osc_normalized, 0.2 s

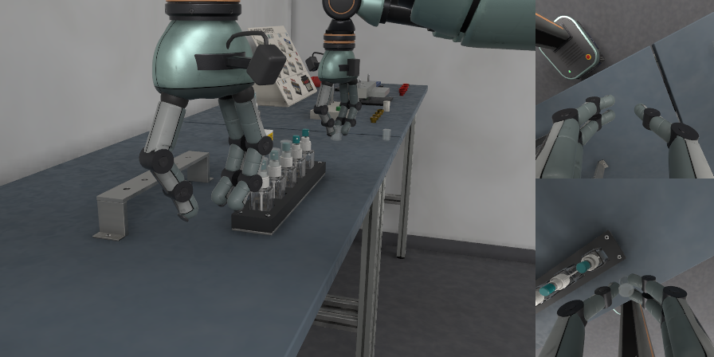R 360 -309 952, 0 0 -100, -59 -80 0, 10, tips 0 -15 145, 12 12 147, -12 12 146. L 422 333 1013, 0 0 -100, 60 80 0, 26, tips 0 22 146, 12 -21 146, -12 -21 147. Base. Camera 283 778 1164, 18 -94 -28, -98 -19 0

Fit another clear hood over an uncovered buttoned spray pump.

[0.178, 0.229, 0.130, 0.000, -0.005, -0.011, 1.00, 0.000, 0.000, 0.000, 0.000, 0.000, 0.000, 0.000, 0.000, 0.000, 0.002, 0.002, -0.001, 0.000, 0.000, 0.000, 0.59, 0.000, 0.000, 0.000, 0.000, 0.000, 0.000, 0.000, 0.000, 0.000, 0.000, 0.000, 0.000]
